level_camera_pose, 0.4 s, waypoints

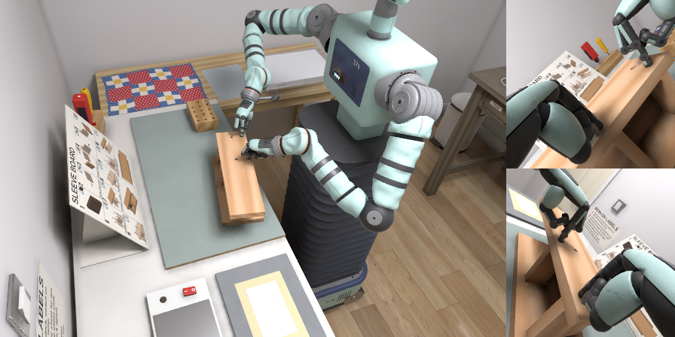R 3 859 1033, -8 93 -35, -46 -35 -81, 0, tips 18 37 68, 14 40 105, 5 36 63. L 28 860 915, -35 92 17, 92 37 -14, 0, tips 18 -37 68, 15 -39 104, 5 -37 62. Base. Camera 1867, 3 70 71, 100 -5 0
R501715508492593465454465419000t500500500i500500500m500500500 L507715479465592517592537486000t500500500i500500500m500500500 B500500500

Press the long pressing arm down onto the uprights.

R501715508493594466453467418000t500500501i499502501m500500501 L507715478467593517592536486000i499494502
